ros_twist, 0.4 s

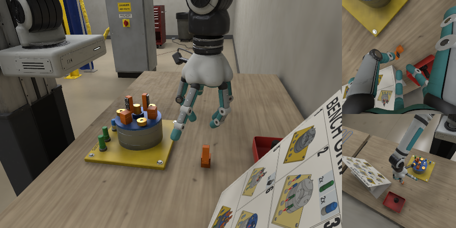R 601 -221 137, -1 1 -100, 99 -11 -1, 38, tips 0 -27 147, 113 -37 129, 15 22 147, -16 22 147, -113 -37 129. Base. Camera 626 -697 392, -19 87 -46, 98 20 -4

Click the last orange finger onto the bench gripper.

twist: {linear: {x: 0.018, y: -0.003, z: -0.103}, angular: {x: 0.00, y: 0.00, z: 0.15}}
gripper: {position: 0.038}
thumb: {thumb_x: 0.000, thumb_y: 0.000, thumb_z: 0.000}
index: {index_x: 0.000, index_y: 0.000, index_z: 0.000}
middle: {middle_x: 0.000, middle_y: 0.000, middle_z: 0.000}
ring: {ring_x: 0.000, ring_y: 0.000, ring_z: 0.000}
little: {little_x: 0.000, little_y: 0.000, little_z: 0.000}
cmd_vel: {linear: {x: 0.000, y: 0.000}, angular: {z: 0.000}}
